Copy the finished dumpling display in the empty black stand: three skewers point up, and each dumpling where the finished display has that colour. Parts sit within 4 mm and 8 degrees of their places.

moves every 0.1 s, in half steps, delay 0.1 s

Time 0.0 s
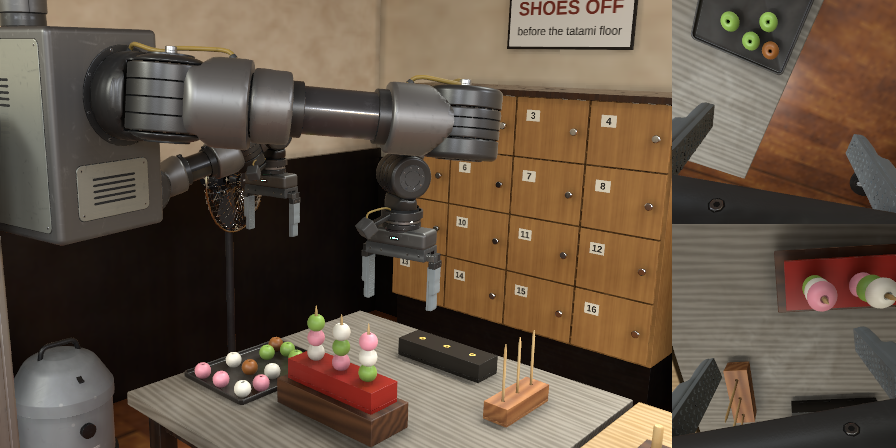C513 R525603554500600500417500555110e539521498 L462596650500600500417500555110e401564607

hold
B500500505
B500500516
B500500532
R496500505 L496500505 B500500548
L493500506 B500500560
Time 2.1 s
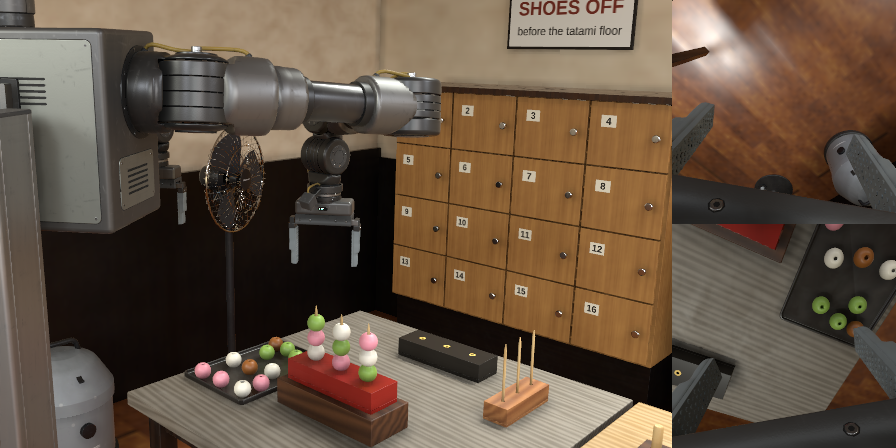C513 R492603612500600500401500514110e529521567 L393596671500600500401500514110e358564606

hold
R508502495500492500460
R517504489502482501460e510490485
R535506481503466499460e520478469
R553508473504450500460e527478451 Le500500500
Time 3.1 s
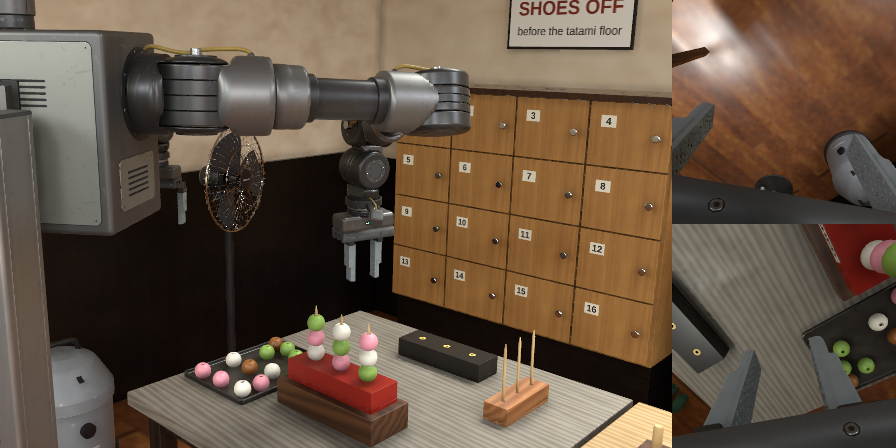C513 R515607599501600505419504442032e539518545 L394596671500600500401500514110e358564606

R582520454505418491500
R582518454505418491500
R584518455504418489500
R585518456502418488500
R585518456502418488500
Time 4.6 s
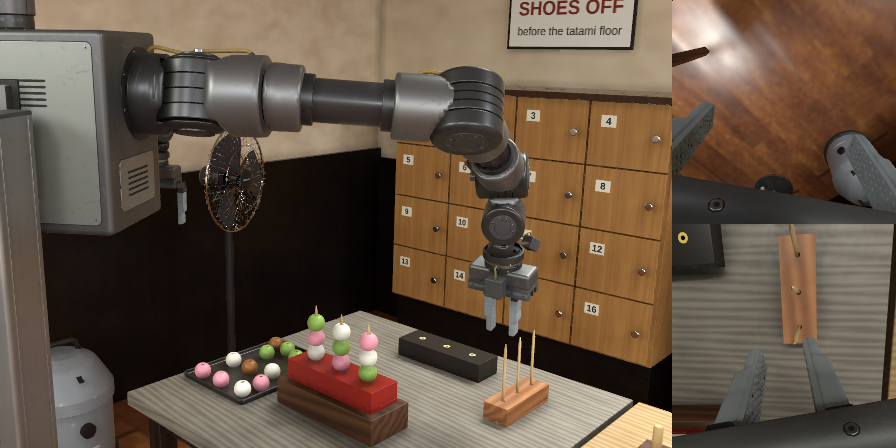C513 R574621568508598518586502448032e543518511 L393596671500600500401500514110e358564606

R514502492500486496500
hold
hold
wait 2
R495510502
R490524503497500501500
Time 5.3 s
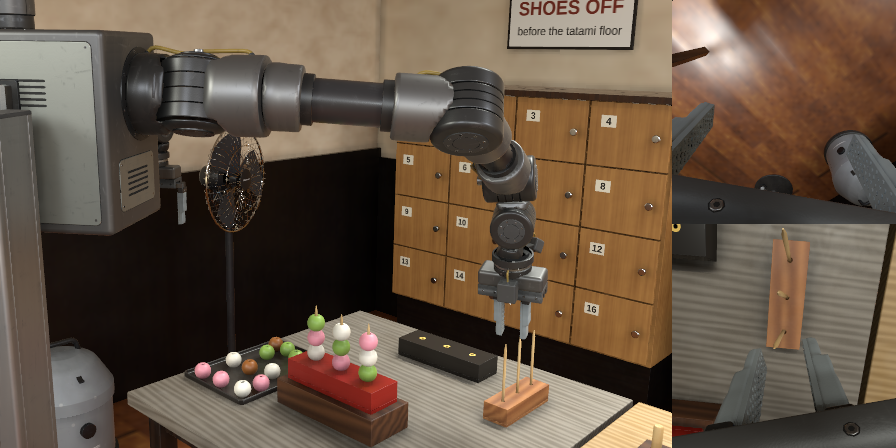C513 R577621567509598519590500456032e543518510 L393596671500600500401500514110e358564606

R488544504494500500500e501510537
R489558502492500499500e500514545
R491566501e499520547
R496564499
R499550497
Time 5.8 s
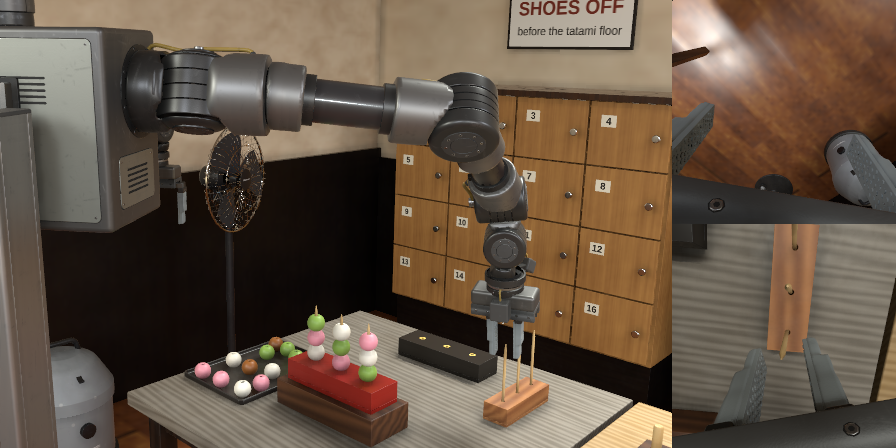C513 R575633567509599514590498456032e543522519 L393596671500600500401500514110e358564606

R500536496
R499518497
R498508499
R498502499
hold
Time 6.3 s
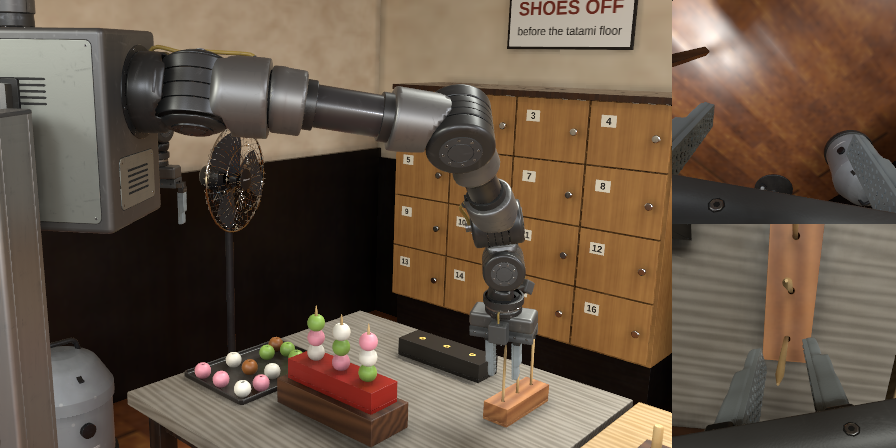C513 R575641567509599515590498456032e542525523 L393596671500600500401500514110e358564606

hold
R500498500500500500468
hold
hold
hold
hold
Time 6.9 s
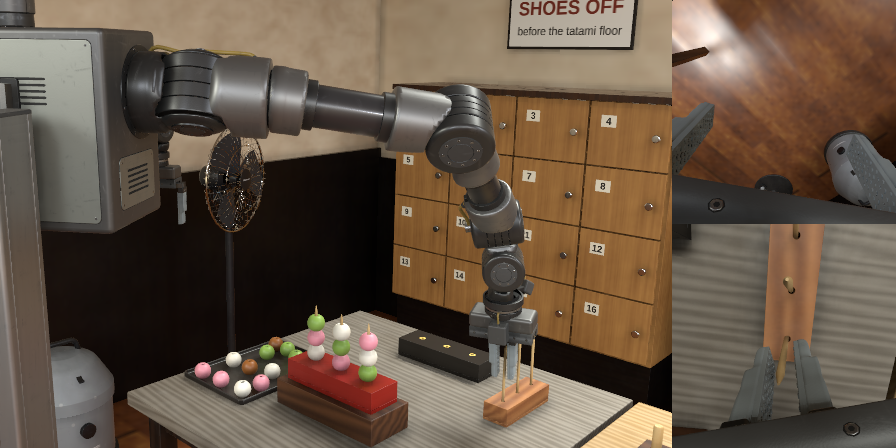C513 R575641567509598514590498456005e542525523 L393596671500600500401500514110e358564606

hold
R498498499
R497486501
R497472503
R496454505
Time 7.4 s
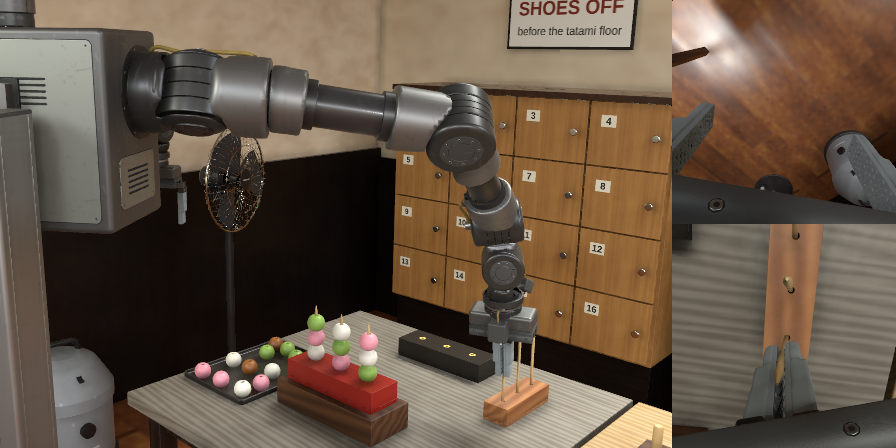C513 R575639567510598514590498456004e542525523 L394596671500600500401500514110e358564606

R495442509
R487438527
R481446549
R471466577502500501500
R463486597
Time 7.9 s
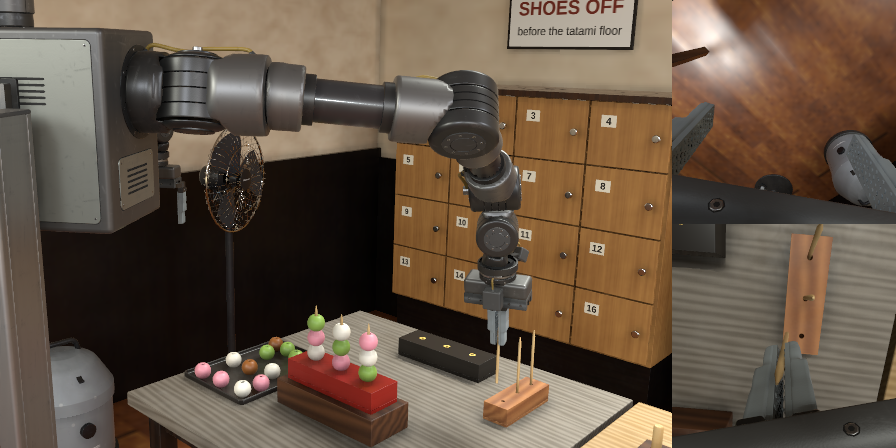C513 R572626573509598515590498456004e543520518 L393596671500600500401500514110e358564606

R458496610
R459496613500500500500
R456494616503500499500e483506594
R453496613
R449496616503500499500
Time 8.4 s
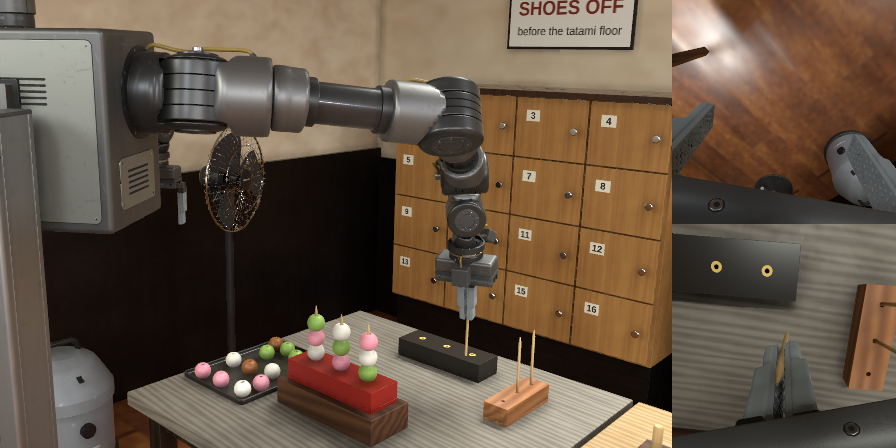C513 R561625601509598516590499456004e540522538 L394596671500600500401500514110e358564606

R448500613502500501500
R450500614
R457500612502500501500
R463510603503500499500
R467522586503500499500
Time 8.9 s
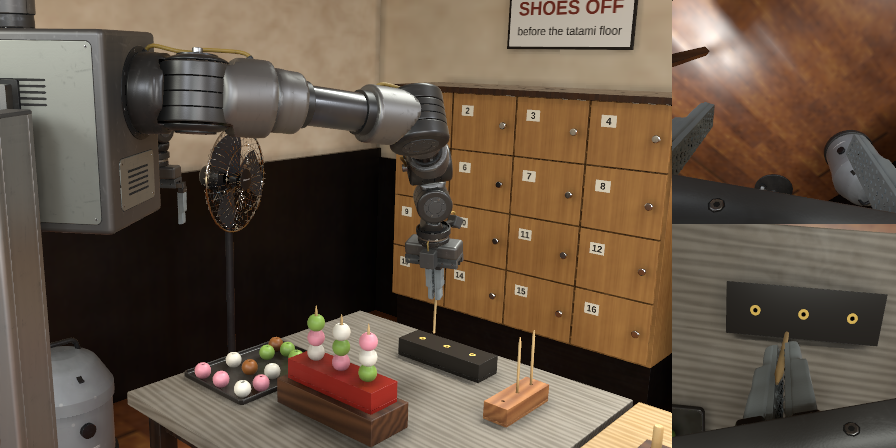C513 R548625632509598518590500456004e527527568 L393596671500600500401500514110e358564606

R478528552
R492528521
R501518503
hold
hold
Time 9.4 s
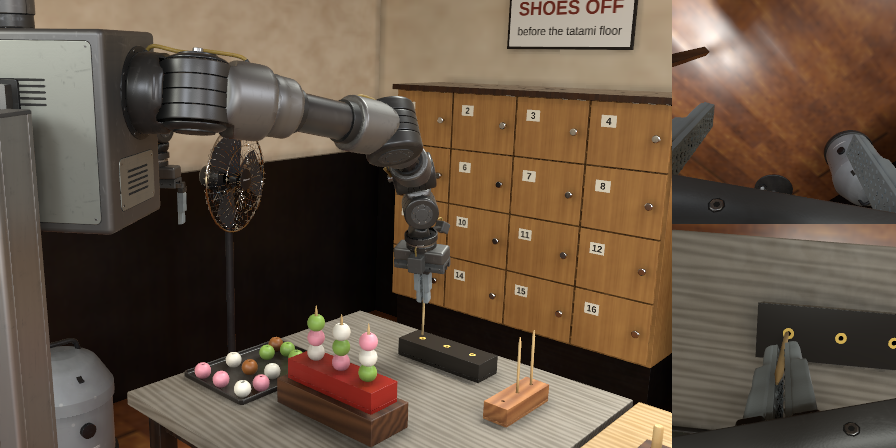C513 R546631639509598519590500456004e521532575 L393596671500600500401500514110e358564606

hold
hold
hold
R499500497
R500502496503500499500
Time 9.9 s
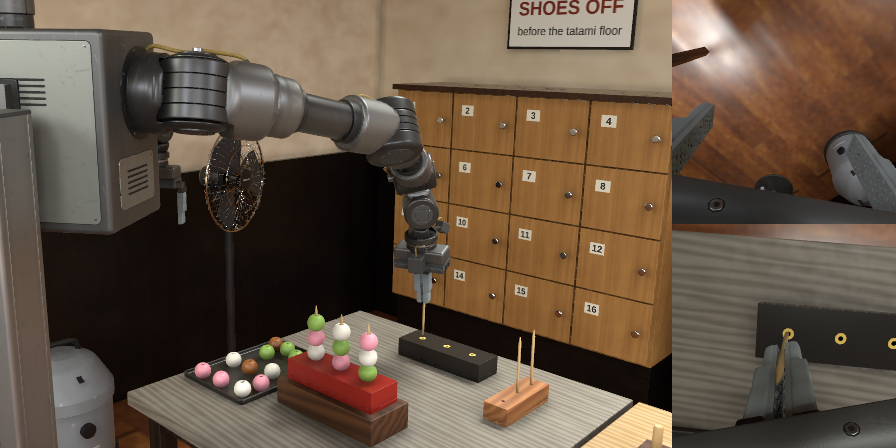C513 R546631639509598519590500456004e521532575 L393596671500600500401500514110e358564606

hold
hold
hold
hold
R500502500
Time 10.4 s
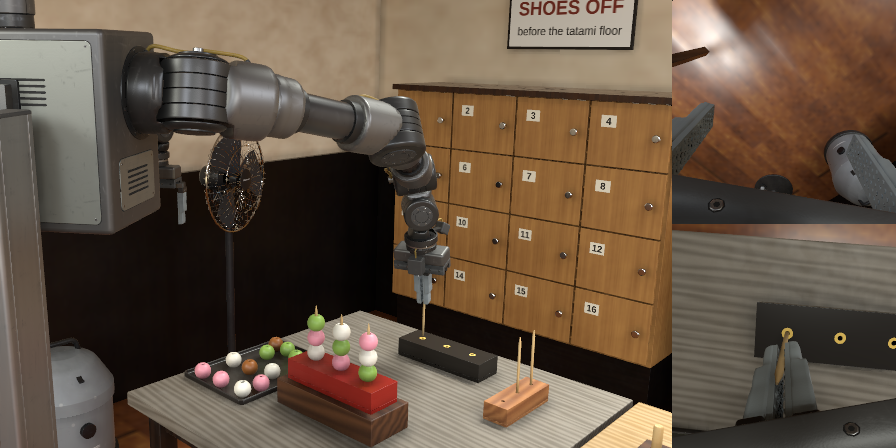C513 R546631639510598520590500456004e522532574 L393596671500600500401500514110e358564606

R501504498
R499504497
R499504497
R498506499
R498508499
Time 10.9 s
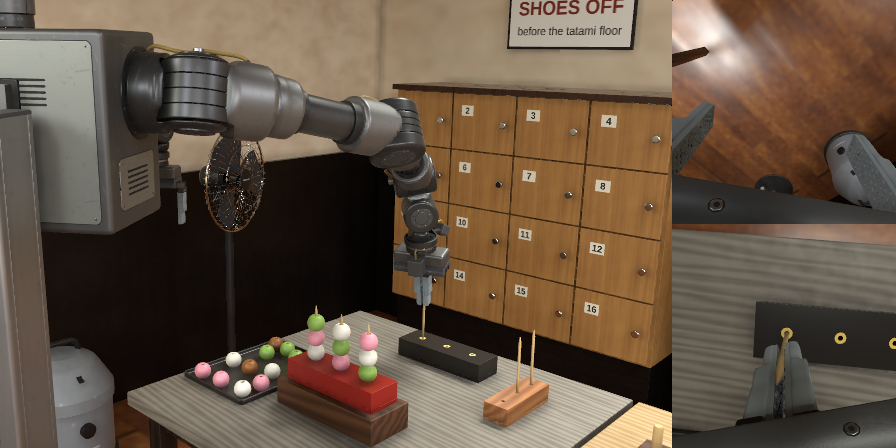C513 R546632638510598520590500456004e522533574 L393596671500600500401500514110e358564606

R498510499
R500510500
hold
hold
hold
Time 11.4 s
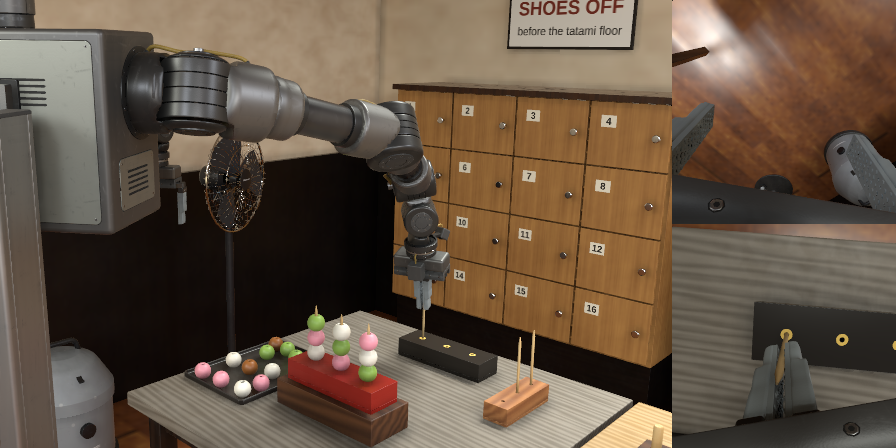C513 R546634638510598520590500456004e521534574 L393596671500600500401500514110e358564606

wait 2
R498508499
R500516500
R500524500
R500524500
R500520500
R499514502500500500528
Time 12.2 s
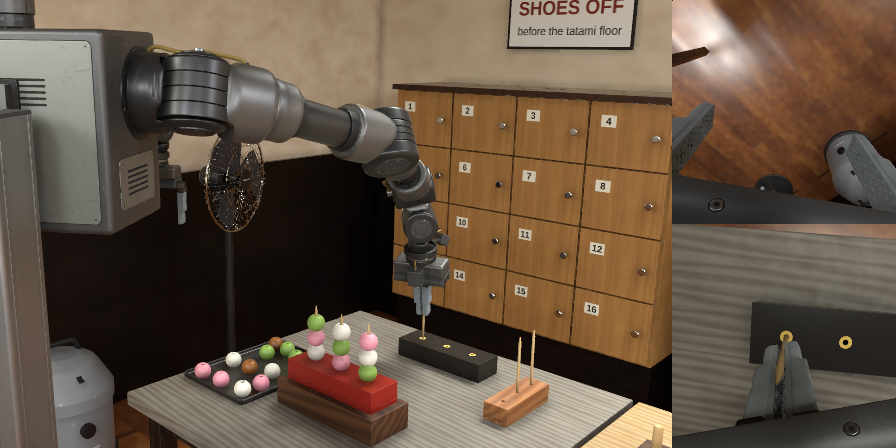C513 R546639638509598520590500456004e519538576 L393596671500600500401500514110e358564606

hold
hold
hold
hold
hold
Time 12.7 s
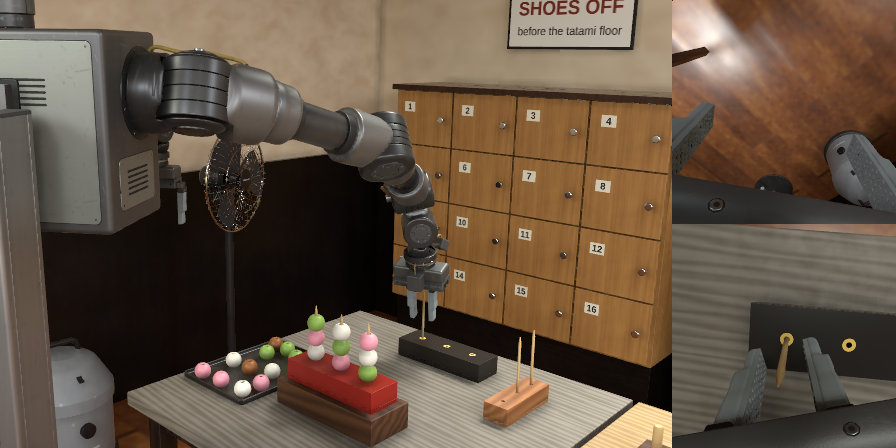C513 R545640639509598519590500456032e518539576 L393596671500600500401500514110e358564606

hold
hold
R500486500
R498468499
R499440497
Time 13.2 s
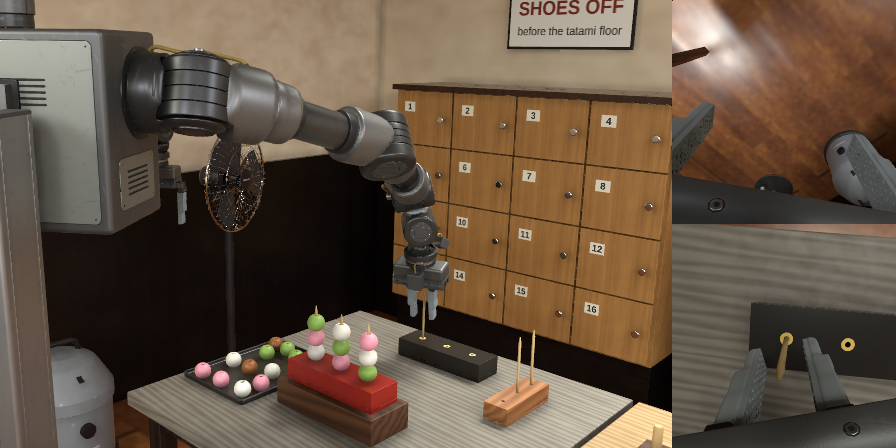C513 R546638639509598520590500456032e518538576 L393596671500600500401500514110e358564606

R500420489
R519424460
R539448427
R555476401
R560492394
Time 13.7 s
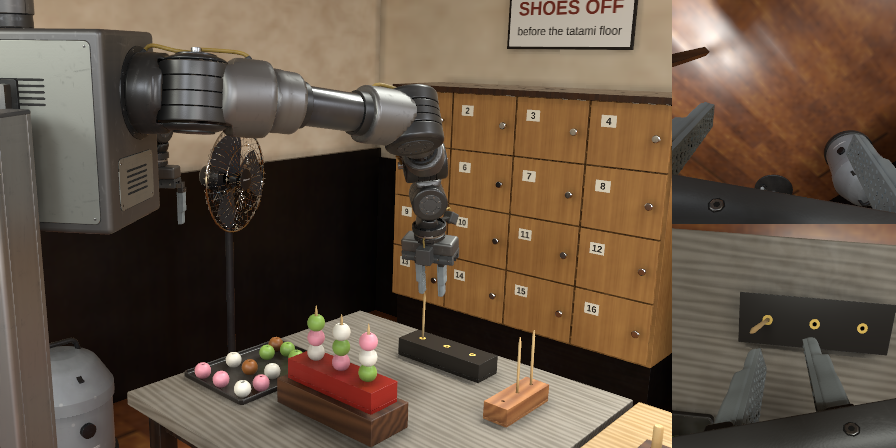C513 R550623629510598520590500456032e529527565 L393596671500600500401500514110e358564606

R565496392e542480413
R564496394
R563496396
R560498392
R557498395497500501500
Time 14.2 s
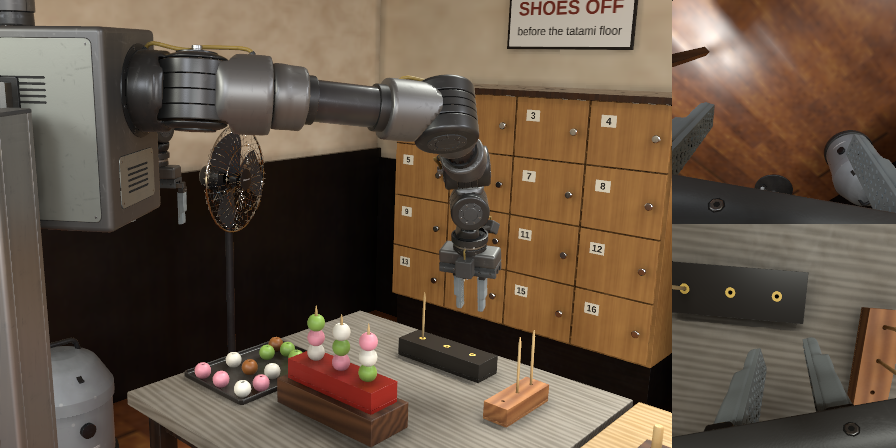C513 R568622600509598520590500456032e540522538 L393596671500600500401500514110e358564606

R557498395
R555496401
R549492410500502500500
R536492433
R522496455
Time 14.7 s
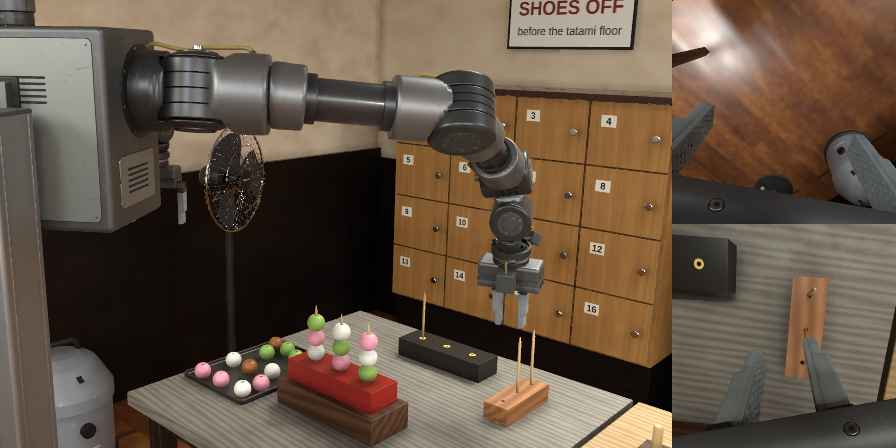C513 R580621578509598519590500456032e543520524 L394596671500600500401500514110e358564606

R510500480
R502500494
hold
hold
hold
